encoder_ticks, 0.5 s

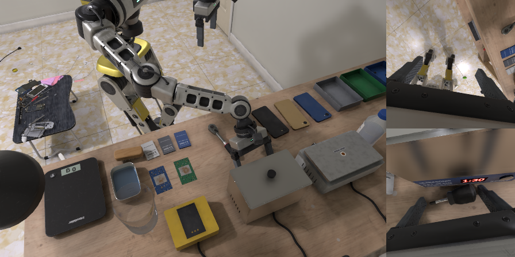R joints 74 27 -78 39 -134 60 -121, 696 -371 16, 47 -35 -81, -60 -80 0, 107. L joints 119 3 -97 80 -61 90 -104, 400 -58 246, 0 0 -100, 0 -100 0, 110. Torso joints 429. Camera 685 -815 732, -26 56 -78, 92 39 -3
2888,2350,1163,2493,527,2731,675,107,3403,2079,944,2963,1360,3070,863,110,429

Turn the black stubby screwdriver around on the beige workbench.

2888,2350,1163,2493,527,2731,675,101,3403,2079,944,2963,1360,3070,863,110,429
